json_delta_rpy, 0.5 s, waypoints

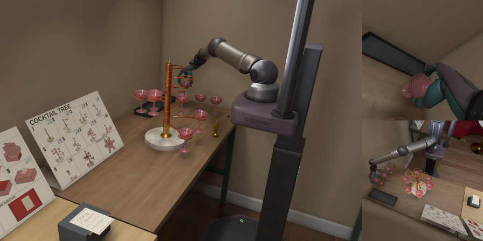R 630 -492 164, 0 1 -100, 99 -15 0, 66, tips 15 7 125, 23 88 125, 7 89 125, -10 41 57, -21 40 52. Base. Camera -151 1326 775, 37 -84 -41, -90 -42 6

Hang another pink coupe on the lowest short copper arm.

{"arm": {"position": {"x": -8.5, "y": 18.1, "z": 90.0}, "rotation": {"roll": 0.0, "pitch": 0.0, "yaw": 6.3}, "grip": 0.54, "thumb": {"thumb_x": 0.2, "thumb_y": 11.1, "thumb_z": -0.2}, "index": {"index_x": 0.1, "index_y": -5.3, "index_z": 0.2}, "middle": {"middle_x": -0.1, "middle_y": -6.2, "middle_z": -0.4}, "ring": {"ring_x": -0.9, "ring_y": 1.6, "ring_z": -1.5}, "little": {"little_x": -0.3, "little_y": 1.8, "little_z": -1.7}}, "base": {"forward": 0.0, "left": -0.1, "turn_left": 0.0}}
